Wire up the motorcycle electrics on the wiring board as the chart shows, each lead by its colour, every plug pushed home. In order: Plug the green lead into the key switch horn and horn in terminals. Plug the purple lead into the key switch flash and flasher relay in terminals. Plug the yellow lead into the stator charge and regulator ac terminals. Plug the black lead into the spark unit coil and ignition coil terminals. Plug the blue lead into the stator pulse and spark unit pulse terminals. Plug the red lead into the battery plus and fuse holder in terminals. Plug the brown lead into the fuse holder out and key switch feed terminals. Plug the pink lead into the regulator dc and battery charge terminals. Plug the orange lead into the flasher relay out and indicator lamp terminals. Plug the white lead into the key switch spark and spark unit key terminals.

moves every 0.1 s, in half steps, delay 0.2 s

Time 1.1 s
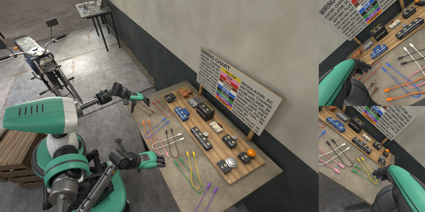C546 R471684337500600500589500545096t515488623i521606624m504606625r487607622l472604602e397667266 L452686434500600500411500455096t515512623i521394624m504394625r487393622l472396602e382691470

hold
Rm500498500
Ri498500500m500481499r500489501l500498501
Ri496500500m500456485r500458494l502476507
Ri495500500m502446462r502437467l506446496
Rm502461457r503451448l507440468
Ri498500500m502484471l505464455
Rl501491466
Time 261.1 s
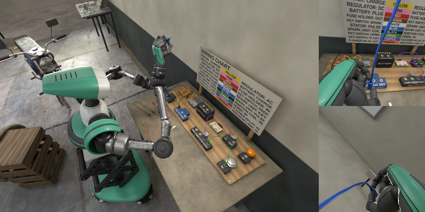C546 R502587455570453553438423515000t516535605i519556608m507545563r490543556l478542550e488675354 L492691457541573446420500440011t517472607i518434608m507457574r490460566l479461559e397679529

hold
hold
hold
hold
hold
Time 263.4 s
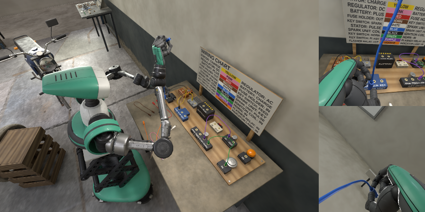C546 R502587455570453553438423515000t517535606i519556608m507545563r490543556l478542550e488675354 L492690458541573445420500440011t517472607i518434608m507457574r490460566l479461559e396679529

hold
L502500501t500495500i500505500
hold
L502500501i501505500
Li501505500
Lt500499500i501505500
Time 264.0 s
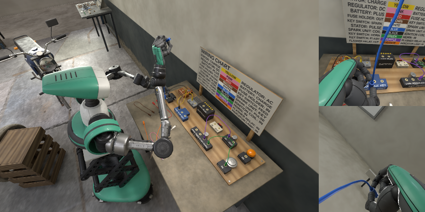C546 R502587455570453553438423515000t517535606i519556608m507545563r490543556l478542550e488675354 L492691458541573445420500440004t518467607i518439608m507457574r490460566l479461559e396679530

L500498500t500498500i500506500
Lt500498498i500503498
Lt501490494i502509493m500500498r500500497l500499498
L500500500t502484490i503515489m500500497l500500497
Lt502483490i503516489m500500497r500500497l501500497
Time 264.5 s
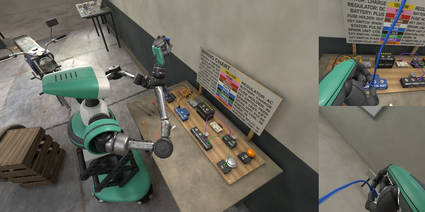C546 R502587455570453553438423515000t517535606i519556608m507545563r490543556l478542550e488675354 L493690458541573445420500440002t517467607i518443608m507457574r490460566l479461559e396679529

Lt502481489i503518488m500500497r500500497l501499498
Lm500500497r500500497l501499498
Lm500500497r500500497l500500498
Lt503481489m500500497r500500497l500500498
R501502496501498502500
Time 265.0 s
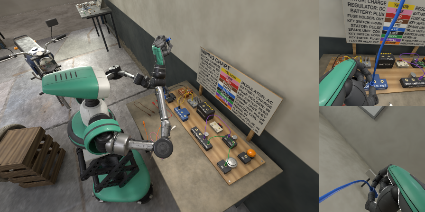C546 R502587455570453553438423515000t517535606i519556608m507545563r490543556l478542550e488675354 L493691458541573445420500440001t517466606i519443608m507457568r490460560l479460555e396679529

R505510491499496510500 Li504519487m500500497r500499498l500499498
R509524484497494518500
R510534478497492526500
R513544475495490534500 L501496498m500499499r499499499l500499499
R514548471494490538500 L500492500
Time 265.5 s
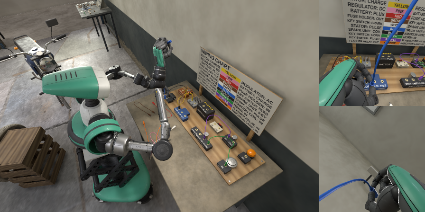C546 R504591452573462557446417513000t518535606i519556608m507545563r490543556l478542550e487676349 L493691458541573445420500440001t517466606i518443609m507457564r491459558l479459552e396679529

R514552471494490538500 L499486502500498500500
R516552471494488538500e479492438 L501484504m500499499r500499499
R517550474494488538500 L505486512500498500500
R518550472494488538500 L511496520500498500500
R516552473493488540500 L515504529500496500500e490496506
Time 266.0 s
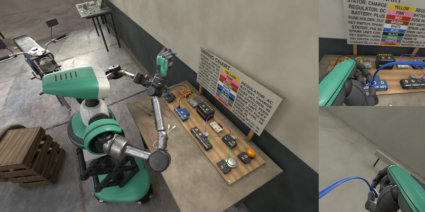C546 R508605445575489566474404514000t518535606i519556608m507545563r490543556l478542550e483675335 L493688459541573446421500439002t517466606i518443609m507455563r490458556l478458551e396678529

R516552473493488540500 L517512536500494500500e488498505
R516550471494490538500 L518514542500492500500
R518548472494490538500 L521516545498492499500
R519548474494488538500 L522518549500492500500
R519548474494488538500 L524518550501492498500
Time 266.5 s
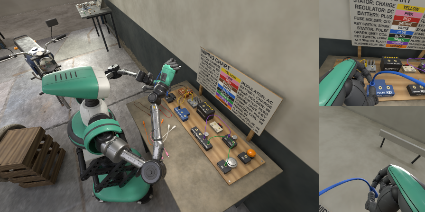C546 R512618439568514572502402517000t518535606i519556608m507545563r490543556l478542550e477673325 L497690468544573448423500436002t517466606i518443609m507455563r490458556l478458551e394678530

R517550474493488540500 L522518549501492498500
R517548474493488540500 L522518547501492498500
R517550474494488538500 L524516548500492500500
R518552472494488538500 L524516548500492500500
R520552472494488538500 L524518548500490500500e498500501
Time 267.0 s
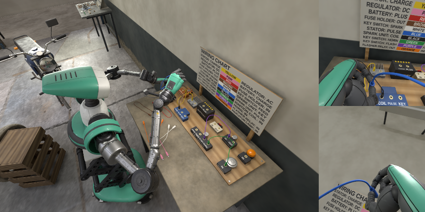C546 R516632433551539577533409524000t518535606i519556608m507545563r490543556l478542550e469670314 L503695480548573451428500431002t517466606i518443609m507455563r490458556l478458551e392680531

R522552473494488538500 L522520547501490498500
R522554473493488540500 L524520550501492498500
R522554473493488540500 L524518550500492500500
R519554476493488540500 L522516549500492500500
R516556479494488538500 L522516547500492500500
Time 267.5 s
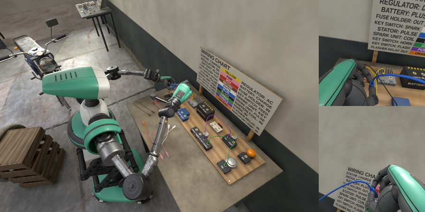C546 R521647425524557579560427534000t518535606i519556608m507545563r490543556l478542550e461667307 L510700494552573454433500425002t517466606i518443609m507455563r490458556l478458551e391682531

R513562489494488538500 L522518549501492498500
R510570503494488538500 L522518549501492498500
R505580518494488538500 L522520549500492500500
R502590530494488538500 L524522550498492499500
R497596543494488536500e530516527 L522524547498492499500e509502496
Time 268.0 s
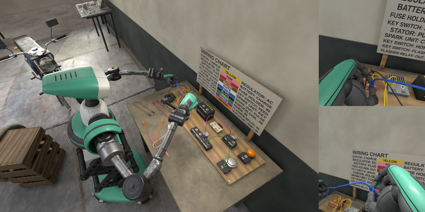C546 R523664424496564576576452545000t518536606i519556608m507545563r490543556l478542550e463669308 L516705507555572458438501421002t517466607i518443609m507455563r490458556l478458551e392683530

R491596556496490530500 L523524546501492498500e512500495
R487594563497492526500 L524522542501492498500
R486592567496494524500 L525528538500494500500
R488590567496494524500t503516492i504482487 L524536535500494500500
R486590567496494524500 L523540529
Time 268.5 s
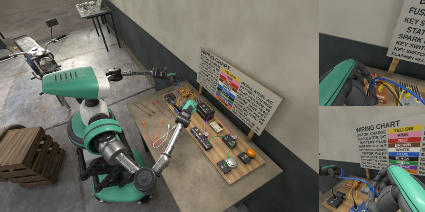C546 R520689438472563572581475553000t518536606i519556608m507545563r490543556l478542550e471675317 L522711518557572461443500418002t517466606i518443609m507455563r490458556l478458551e396684528

R485590564496494522500 L521540520
R485588564497494520500 L520536512
R493584558497494518500 L515530506
R503578549498496514500 L511526505
R513564535 L509520505
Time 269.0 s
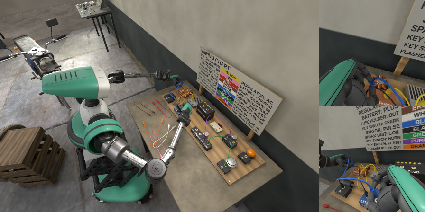C546 R516711454456558568581493558000t519535606i519556608m507545563r490543556l478542550e479685331 L527721523558572462444500417002t517466607i518443609m507455563r490458556l478458551e400688525

R522552525499500502500e509524536 L507514504
R523538515 L506506502
R518526509
R511514507 L500500500
hold
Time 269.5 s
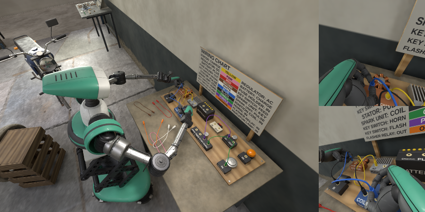C546 R521724460453557567580496559000t519535606i519556608m507545563r490543556l478542550e481691340 L529724524558572462445501417002t517466607i518443609m507455563r490458556l478458551e402689524

hold
hold
R494504507 L506504493502500499500
R490510514502502499500 L513510489
R490512514 L511512489
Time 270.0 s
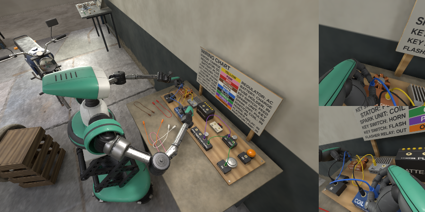C546 R521724461454557568581496559000t519535606i519556608m507545563r490543556l478542550e481692341 L529724524558572462445501417002t517466607i518443609m507455563r490458556l478458551e402690524

R498510506 L505510495
R502508501 L500506500
R500508500 L500506500
R498508499 L498506499
R498508499 L498508499e500498500
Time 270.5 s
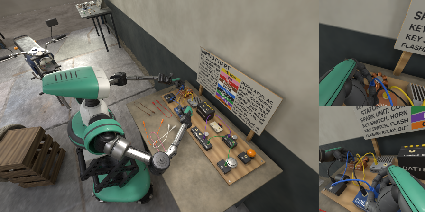C546 R520727463454557569581495558000t519535606i519556608m507545563r490543556l478542550e481694342 L531727522559572463445502417002t517466607i518443609m507455563r490458556l478458551e404691522

R500508500 L498508499e500496500
hold
hold
hold
hold
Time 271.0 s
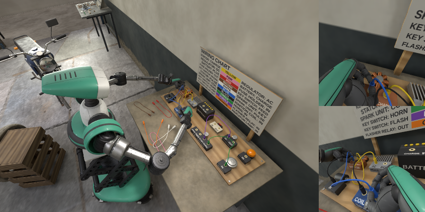C546 R520728463455557569581494558000t519535606i519556608m507545563r490543556l478542550e481694343 L531728522559572463445502417002t517466606i518443609m507455563r490458556l478458551e404690522

R501502498495500497500
R501502496488500492500
R502502494486500490500
R503504495486500490500
R503508495486500490500
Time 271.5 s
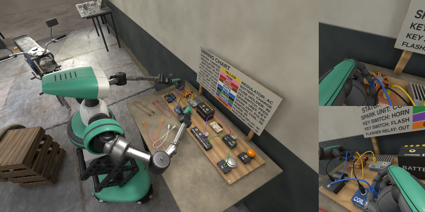C546 R520728463457562566581494559000t519535606i519556608m507545563r490543556l478542550e481692343 L531728522559572463445502417002t517466606i518443609m507455563r490458556l478458551e404690522

R503510497486500492500
R501514496489500495500
R501518496
R499522496
R500524494
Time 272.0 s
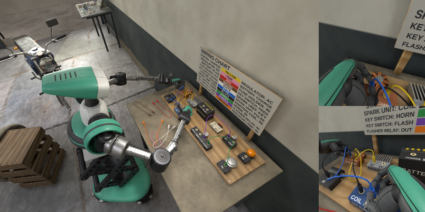C546 R521729463461570560580494559000t520535605i519556608m507545563r490543556l478542550e483688344 L531728522559571463445502417002t517466607i518443609m507455563r490458556l478458551e404690522

R500528494t499516493i504482487
R498530493498500501500
Rt498517490i503483489
R498528493
hold
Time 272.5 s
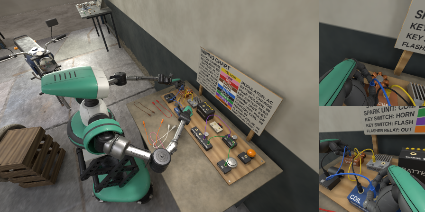C546 R521730463462570560580493559000t522536605i519556607m507545563r490543556l478542550e483688344 L531728522559571463445502417002t517466607i518443609m507455563r490458556l478458551e404690522

hold
R496528491e499500496
R497528489
R497528489
R498524491
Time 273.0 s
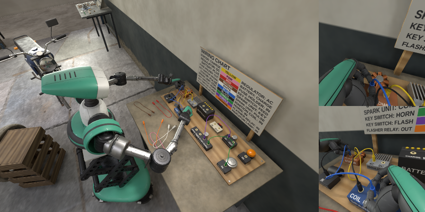C546 R521731462462571560580493559000t521537604i519557607m507545563r490543556l478542550e483688343 L531728522559571463445502417002t517466607i518443609m507455563r490458556l478458551e404691522

R498526491
R498528491
hold
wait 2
L502508501
L502512501
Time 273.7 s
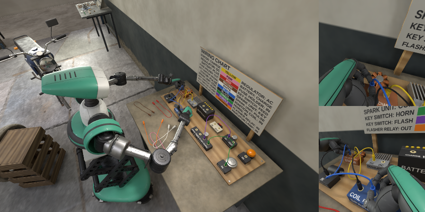C546 R521731462462570560580493559000t521537604i520557607m507545563r490543556l478542550e483688343 L531728522559571463445502417002t517466607i518443609m507455563r490458556l478458551e404691522

L500514500501498502500
L501518498
L501520498
L501526498499500502500
L501528498
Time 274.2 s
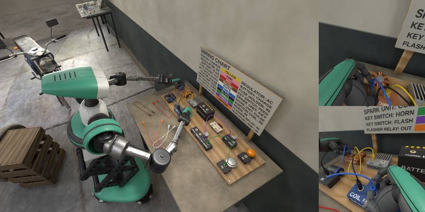C546 R521731462462570560580493559000t521537604i519557607m507545563r490543556l478542550e483688343 L531729522560572464445503416002t518466607i518443608m507455563r490458556l478458551e404691522

L501530498
L503528497
L501528498
hold
Rt499515493
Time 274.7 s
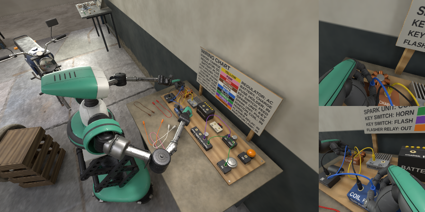C546 R520731462462570560580493559000t521537603i519557607m507545563r490543556l478542550e483688343 L531730523560571463445503416002t519466606i518443608m507455563r490458556l478458551e404692522

hold
hold
R500516492t499507497i501490495 L501516496t500490495i502511494
R500508492t500499500i500499500 L501506496t499500500i500501500
R502500494i501500500 L501500496t500501500i500499500
R502492492t500498501i500500499 L499494498t500502500i500498500
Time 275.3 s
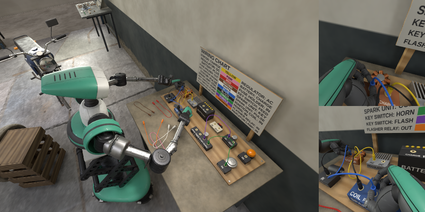C546 R520731462462571560580493559000t521538603i519558608m507545563r490543556l478542550e483688343 L531730523559572463445503416002t519466606i518443608m507455563r490458556l478458551e404692522

R506486485502502501500t500498500i500501499 L490488508t500503500i500498500
R512478478502500499500t500497500i500501499 L481484518501500498500t500503500i499498500
R507462475502500499500t499492502i499508499m500499504r500498503l501498502 L467474530i499497500m500500501r500500501
R500442477t497493503i498507500m500498507r500499503l501498505 L460460533499500498500i500496499m500501505r500502503l500502504e457478530
R488422476m500498507r500498506 L455434527t499500500m500502507r500502506l500501503e454468533
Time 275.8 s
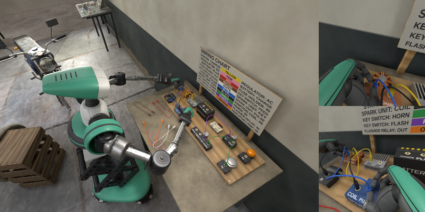C546 R522727457462571560580493559007t521532604i519563607m507544564r490543557l478541551e482686339 L527727525559572464445503416008t519470606i518439609m507455563r490458556l478458551e400691525

R481410470496502499500t498498500m500500506r500499504l500501504 L456414511502502501500i500499500m500501507r500501504l501502504e459462530
R486408453490506497500t499499500m500501504r500500504l500499504 L458410478509510506500m499500506r500500503l501502503e471460523
R497418433483510493500t499499500r500500502l501499504 L463418444517520513500r500500502l501502503e486458515
R505434419475516491500m500500502r500500502 L472442412525528521500r500500502l500500502
R510444409469518492500r500500502 L481464395531532525500m500500501r500500502
